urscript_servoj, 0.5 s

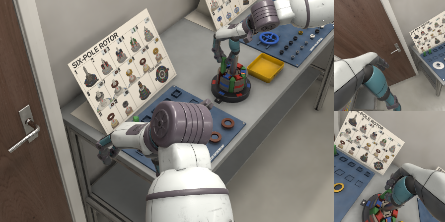R joints 142 72 -121 115 63 -57 58, 711 -396 164, 1 0 -100, 99 -11 1, 7, tips 22 43 153, 34 72 155, 9 68 153. L joints 123 75 -59 122 -96 95 -135, 585 357 437, 0 0 -100, -100 0 0, 119, tips 21 14 152, 30 -130 154, 6 -130 154. Torso joints 449. Camera 219 851 1242, 36 -60 -72, -86 -51 0
servoj([2.4803, 1.2626, -2.1165, 2.0017, 1.0986, -1.0000, 1.0161]) # right
rq_move(241) # right
set_thumb([0.022, 0.043, 0.153]) # right
set_index([0.034, 0.072, 0.155]) # right
set_middle([0.009, 0.068, 0.153]) # right
servoj([2.1397, 1.3027, -1.0315, 2.1327, -1.6748, 1.6599, -2.3534]) # left
rq_move(0) # left
set_thumb([0.021, 0.014, 0.152]) # left
set_index([0.030, -0.130, 0.154]) # left
set_middle([0.006, -0.130, 0.154]) # left
set_torso([0.449])

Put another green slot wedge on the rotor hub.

servoj([2.4547, 1.2722, -2.1188, 2.0070, 1.0631, -0.9669, 1.0232]) # right
rq_move(255) # right
set_thumb([0.024, 0.051, 0.150]) # right
set_index([0.033, 0.066, 0.153]) # right
set_middle([0.009, 0.067, 0.152]) # right
